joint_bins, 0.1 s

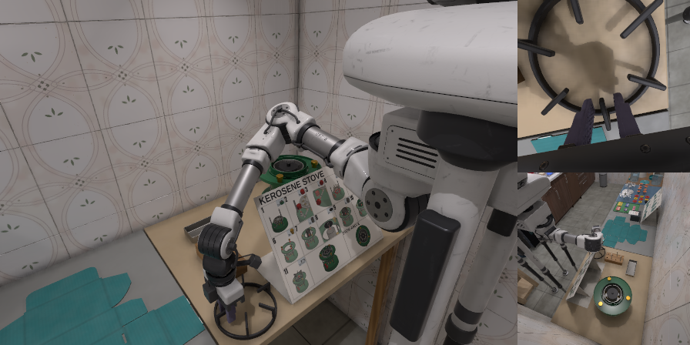R joints 11 100 -117 129 -99 63 28, 479 261 37, 0 0 -100, -100 0 0, 27. Torso joints 659. Base. Camera 21 462 671, 73 -51 -45, -59 -80 -5

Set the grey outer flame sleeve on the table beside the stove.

129 131 132 130 132 129 127 63 128 128 128 128
